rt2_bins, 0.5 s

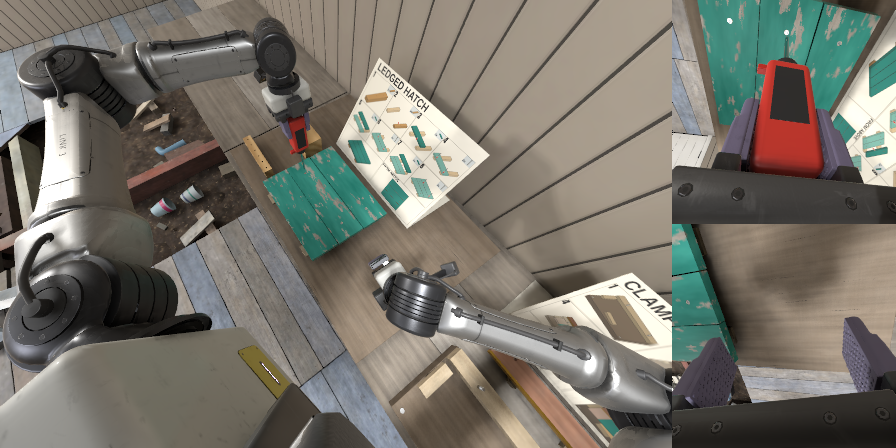R 337 -6 192, 25 19 -95, -24 -94 -25, 94. L 471 409 270, -3 -13 -99, 96 -27 0, 42. Base. Head 41 68. Camera 203 38 708, 28 25 -93, 66 -75 0

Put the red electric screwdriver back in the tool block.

0 128 128 128 128 128 128 1 128 128 109 128 128 128 171 128 128 128 128 128
